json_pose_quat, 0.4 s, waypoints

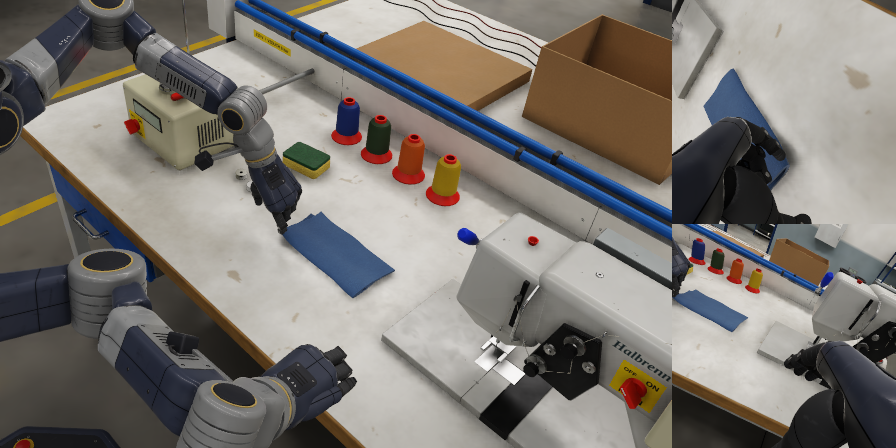R 590 -161 1041, -4 32 -95, 69 69 21, 96, tips 15 -12 123, 21 106 124, 4 106 125, -13 107 122, -28 104 102. L 516 336 901, -7 39 -92, -64 69 34, 41, tips 15 -9 125, 15 -85 125, 6 -43 74, -10 -40 66, -21 -39 60. Camera 607 -636 1745, 3 75 -66, 100 1 6
{"right": {"position": [0.590, -0.161, 1.041], "rotation": [0.080, -0.365, -0.916, -0.145], "gripper": 0.096, "thumb": [0.015, -0.012, 0.123], "index": [0.021, 0.106, 0.124], "middle": [0.004, 0.106, 0.125], "ring": [-0.013, 0.107, 0.122], "little": [-0.028, 0.104, 0.102]}, "left": {"position": [0.516, 0.336, 0.901], "rotation": [0.034, -0.339, 0.919, 0.199], "gripper": 0.041, "thumb": [0.015, -0.009, 0.125], "index": [0.015, -0.085, 0.125], "middle": [0.006, -0.043, 0.074], "ring": [-0.010, -0.040, 0.066], "little": [-0.021, -0.039, 0.060]}}

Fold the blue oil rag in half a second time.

{"right": {"position": [0.589, -0.161, 1.041]}, "left": {"position": [0.556, 0.337, 0.921], "rotation": [0.086, -0.364, 0.922, 0.100], "gripper": 0.040, "thumb": [0.015, -0.008, 0.125]}}
